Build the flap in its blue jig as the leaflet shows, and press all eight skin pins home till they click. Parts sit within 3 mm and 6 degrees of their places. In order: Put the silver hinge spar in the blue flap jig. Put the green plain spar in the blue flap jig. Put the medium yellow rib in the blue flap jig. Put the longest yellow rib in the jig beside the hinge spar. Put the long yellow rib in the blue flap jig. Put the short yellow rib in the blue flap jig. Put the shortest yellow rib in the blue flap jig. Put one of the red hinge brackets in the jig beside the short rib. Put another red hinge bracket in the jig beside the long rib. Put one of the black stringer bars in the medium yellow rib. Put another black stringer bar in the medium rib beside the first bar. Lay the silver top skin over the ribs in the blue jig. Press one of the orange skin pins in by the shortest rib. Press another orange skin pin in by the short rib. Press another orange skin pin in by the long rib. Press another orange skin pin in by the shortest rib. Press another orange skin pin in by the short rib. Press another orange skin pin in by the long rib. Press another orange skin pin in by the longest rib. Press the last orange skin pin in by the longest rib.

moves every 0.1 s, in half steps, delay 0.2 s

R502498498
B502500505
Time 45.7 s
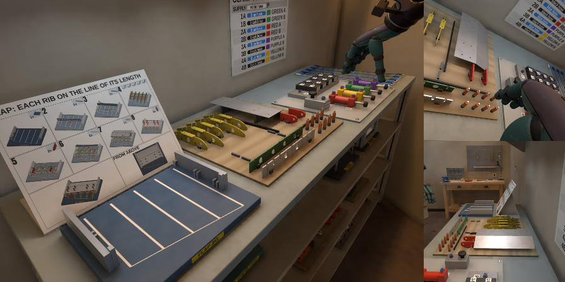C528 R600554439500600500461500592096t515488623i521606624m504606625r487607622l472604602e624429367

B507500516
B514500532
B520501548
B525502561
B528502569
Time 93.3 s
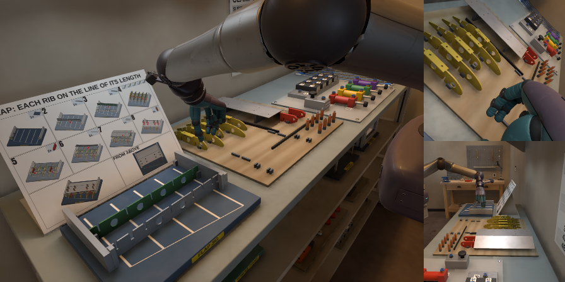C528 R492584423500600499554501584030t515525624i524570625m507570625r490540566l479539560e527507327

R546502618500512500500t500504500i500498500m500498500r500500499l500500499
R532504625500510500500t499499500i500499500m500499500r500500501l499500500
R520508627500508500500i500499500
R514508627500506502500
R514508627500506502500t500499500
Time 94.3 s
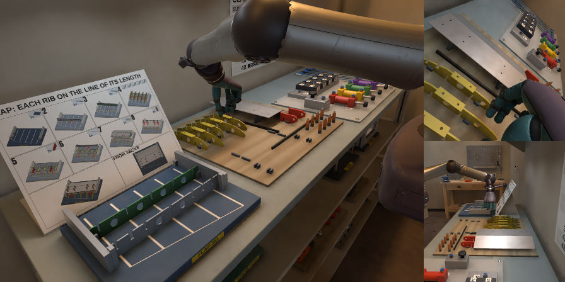C528 R506586470500600500565500576028t515525624i524568625m507569625r490540566l479539560e521514367

R502530582
R497534562
R494532540
R495528526
R497516514
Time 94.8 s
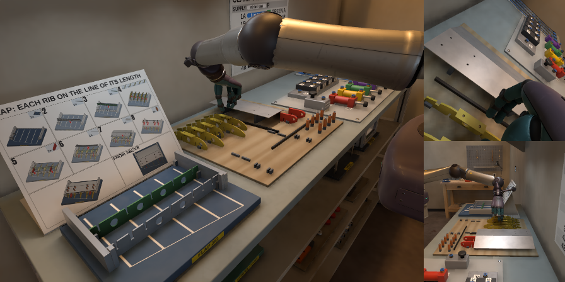C528 R507590489500600499567500574028t515525624i524568625m507569625r490540566l479539560e526521387

hold
R500502502
hold
hold
hold
R504502502
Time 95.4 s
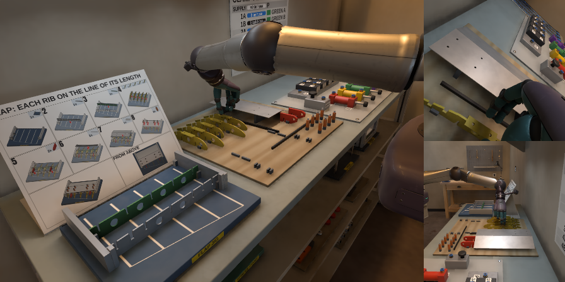C528 R506594493500600500567500574028t515525624i524568625m507569625r490540566l479539560e527525392

R504506502e500516502
R506514504e500522504
R506520504e502522504
R506526502e502520506
R504528502e502520506
R504522500502500500500e500516502
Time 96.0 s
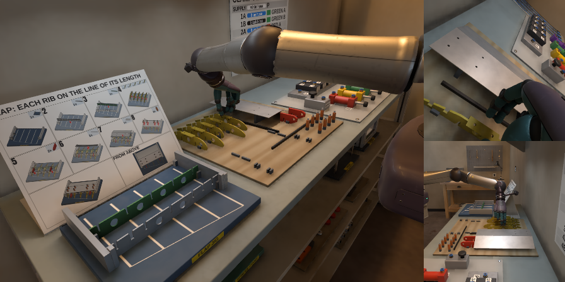C528 R506596493500600500567500574028t515525624i524568625m507569625r490540566l479539560e527527392

R502516500e500512504
R504510500
hold
hold
hold
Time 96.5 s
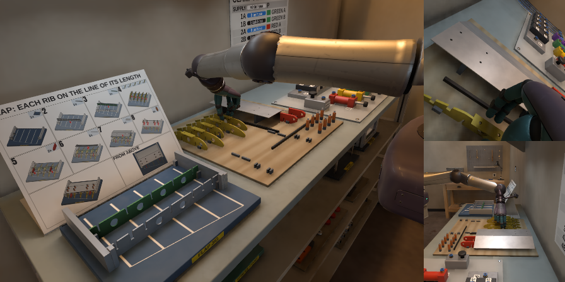C528 R506600494500600501567500574028t515525624i524568625m507569625r490540566l479539560e527530392

hold
Rt500505500i500495500m500496500
hold
Rt500505500i500495500m500496500
Rt500504500i500495500m500496500
Rt500504500i500495500m500496500
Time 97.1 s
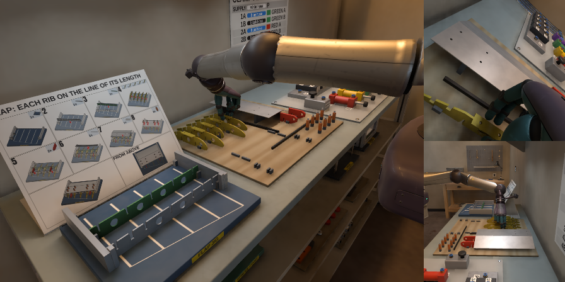C528 R507601494500600501567500574020t515529624i524564625m507565625r490540566l479539560e527530392

Rt500504500i500495500m500496500
Rt500499500i500499500m500495500
Rm500495500
Rt500505499i499497499m500500499
Rt501512497i499494499m500499499r500500499l500500499
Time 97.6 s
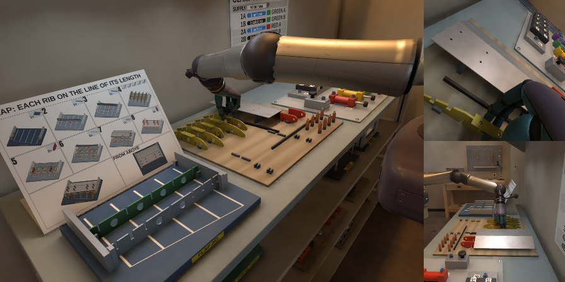C528 R507601494500600501567500574014t515530625i524560626m507559625r490540566l479539560e527530392

Rt502517495i499492498m499497498r500500497l500500497
Rt502516495i499491497m499494497
Rt501514496m499493497r500500497l501500497
Rt500506498i499494497r500500497
Rr500500497l501501498
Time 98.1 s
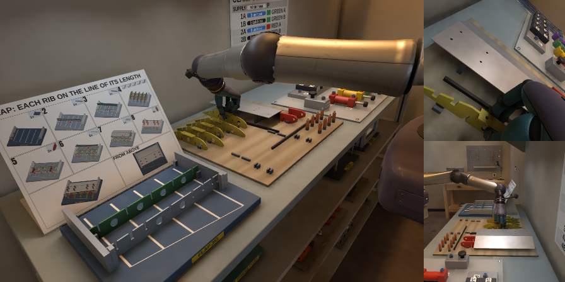C528 R507601494500600501567500574000t516540622i524555625m506556623r490540563l479539557e527530392

R502494500t500507498r500500497l500500498
R502486500r500500497l500500498
R504476500i499494498l500500498
R506464500
R510452494500500496500m500496499r499501499l500501499
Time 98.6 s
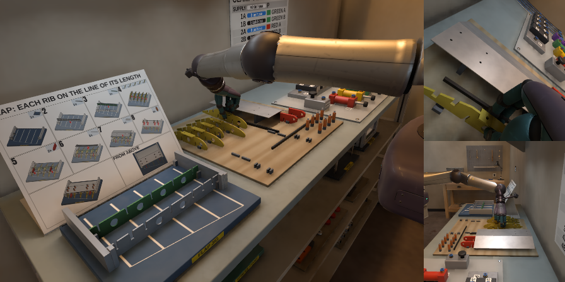C528 R506600494500600501567500574000t516540623i524554624m506555623r491540559l479539553e527529392

R517440483504500490500
R523436471505500484500
R526436459507500480500m500496498r500501499l500501499
R521444441507502482500
R512462417
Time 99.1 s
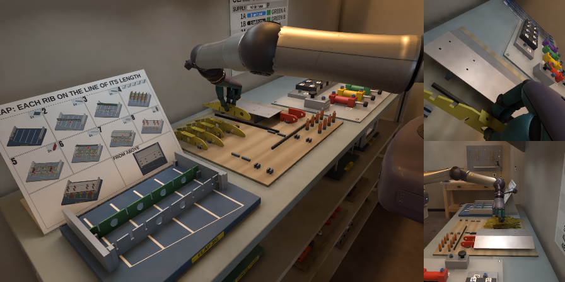C528 R509590491505600502567495574000t515540623i524554624m506555624r490541557l479540552e526525388

R503476398m500496498r500502499
R496488384500500498500e478480385
R494494378
R494496376
R494498376
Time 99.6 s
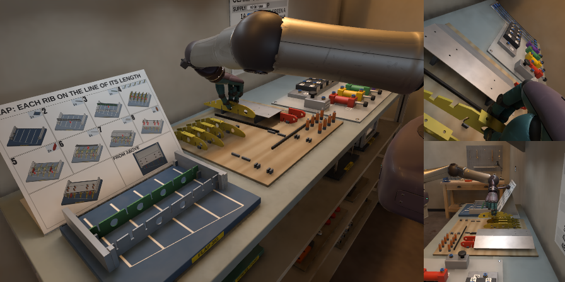C528 R510584474511599505567489573000t515540623i524554624m506555624r490543556l478541551e521519371

R492498374
R492500376
R492502376
R492502376t500507498i498495499m499495497l500501500
R492502374e523496399
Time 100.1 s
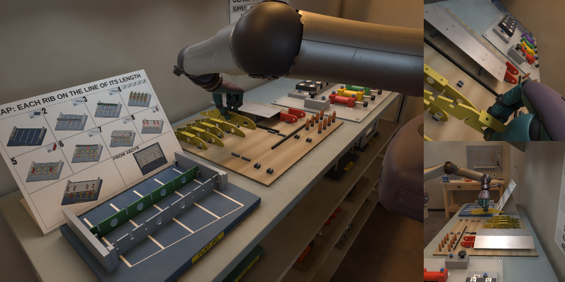C528 R508584450511599505567489573000t515540623i524554624m506555624r490543556l478541551e520515348

R486500377e525500403
R476498379
R462496384
R448498388
R439498393
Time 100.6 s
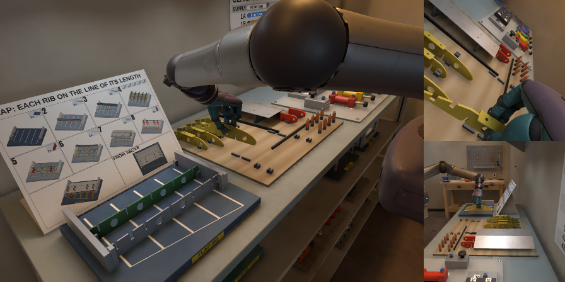C528 R505584428511599505567489573000t515539623i523554625m505554623r490543556l478542551e524514328

R435500393
R433500395e512516465
R433502395
R433500395
R435500395
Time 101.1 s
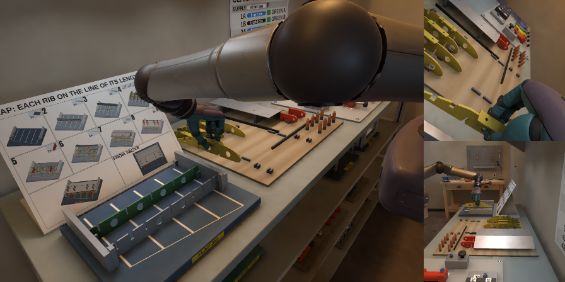C528 R491584405512599505567489573000t515539623i523554625m505554623r490543556l478542551e528515318

R435500397
R431502399
R433504403e492526504
R438510411
R448516424
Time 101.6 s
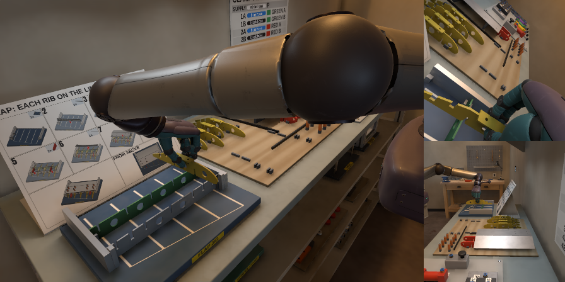C528 R479585387512599505567488573000t515539623i523554625m505554623r490543556l478542551e529518315

R459522440
R470522457
R479518471t499508498m500495498
R487512481
hold
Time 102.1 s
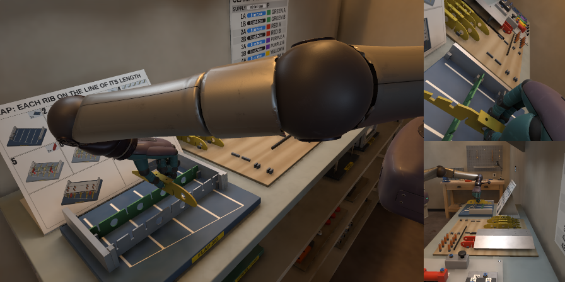C528 R468588373512599505567488573000t515539623i523554625m505554623r490543556l478542551e527523317

Rt500509497i500494498m500494497
hold
hold
R502500500500502500500
R502502500498504500500
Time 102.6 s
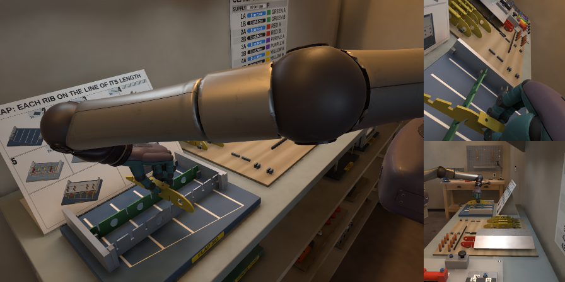C528 R466590371512599504567489573000t514539624i524553625m506554623r490543556l478542551e526525318

R502504500498508500500
R502506500498510498500
hold
R500502500498508498500
R502500500
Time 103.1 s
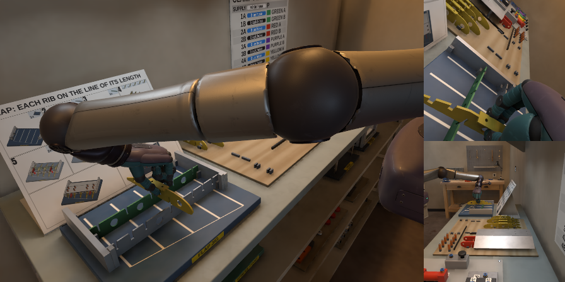C528 R466591370512599503570489571000t514539624i524553625m506554623r490543556l478542551e525526320

hold
hold
Rt501510497m500493497
hold
hold
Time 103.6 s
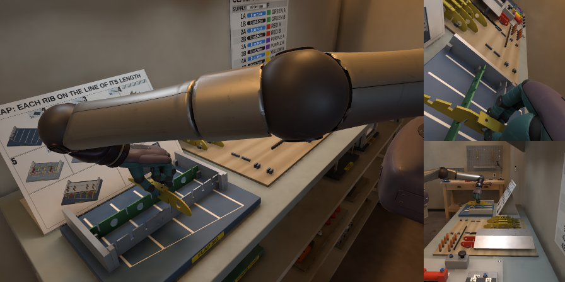C528 R466591370513599502572489569000t514539624i524553625m506554623r490543556l478542551e524526322

R504498500502502502500
R504500500502506502500
R506500500502508502500
R506502502
R504504502
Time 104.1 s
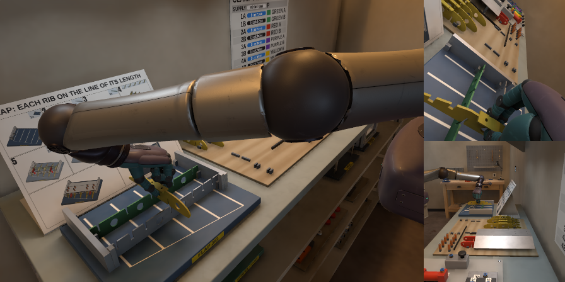C528 R466591370513599502573489568000t514539624i524553625m506553623r490543556l478542551e524526322

R504508502500502500500
R502510500
R502512500
R502512500t502510496
R504512500
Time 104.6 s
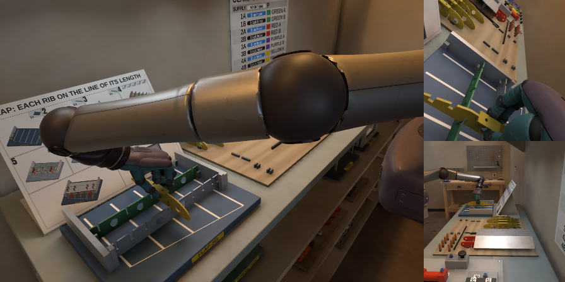C528 R466593370513599502575489566000t514539624i524553625m506553623r490543556l478542551e524527323

R504512500
R504512500
R504512500
R504512500
R504512500
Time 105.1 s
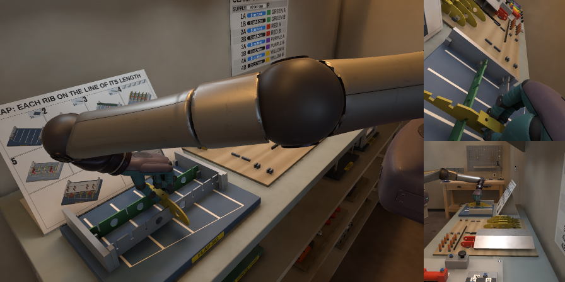C528 R466596370513599502575489566000t515539623i524552625m506553623r490543556l478542551e524529323

R504512500
R504514500
R504516500
R504516498
R504496500
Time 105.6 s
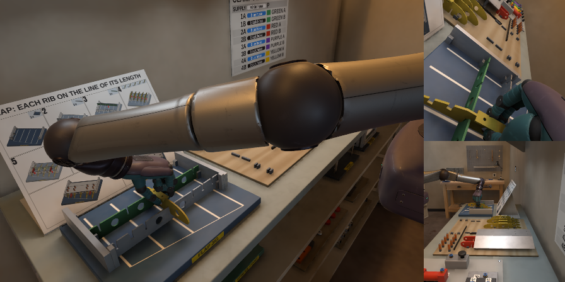C528 R466598371513599502575489566000t515539623i524552625m506553623r490543556l478542551e524530324

hold
hold
hold
hold
hold
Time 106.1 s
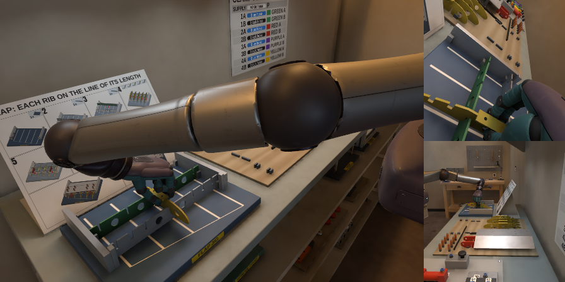C528 R466598370513599502575489566000t515539623i524552625m506553623r490543556l478542551e524530324

R504496498t501507498i499497499m499496498
R504494498t500502500i500499500m500499500
Rt500499500i500501500m500501500
Rt500497500i500503500m500503500
Rt500495500i501507500m500505500
Rt500486500i500514500m500514501r500499502l500500503
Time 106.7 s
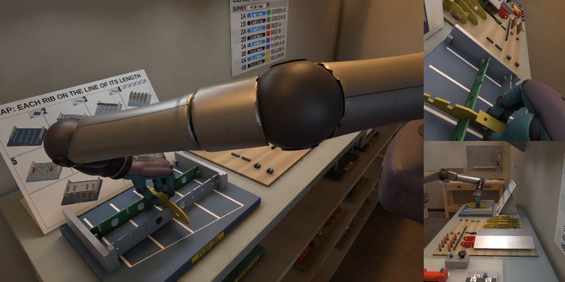C528 R466597370513599502575489566001t515537624i524553625m506554624r490543556l478542551e524529323

Rt500489500i500513500r500498506l501498505
Rt500493500m500509501r500499504l501497506
Ri500504501r500497504l500499503
R504496500r500498503l500500502
R504492500r500499503l500500502
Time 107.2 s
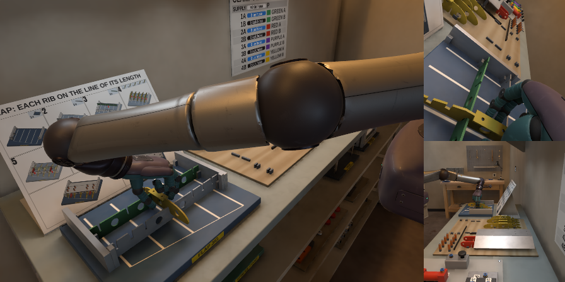C528 R466597370513599502575489566028t515525624i524568625m506568625r490541561l479540556e524529323

R504486500i499500500l501499502
R502480500r500500502
R502474500r500501502
R502472500l500500501
R502472502
